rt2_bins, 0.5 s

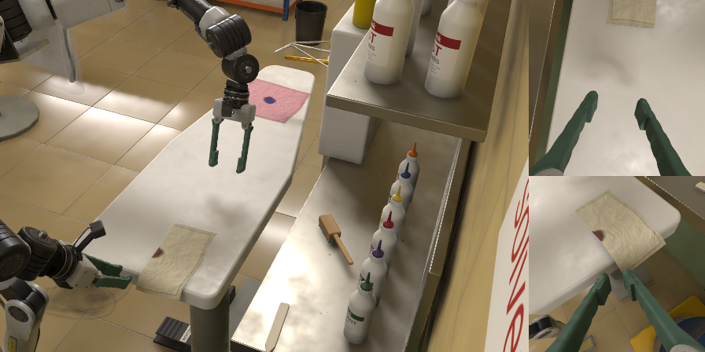R 560 -48 34, 26 63 -73, 91 -41 -3, 20. L 626 362 83, 3 -35 -94, -100 -1 -3, 60. Camera 1134 -771 991, -27 75 -61, 93 37 5

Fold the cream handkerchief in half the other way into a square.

0 136 111 124 164 173 91 184 132 138 129 123 132 126 132
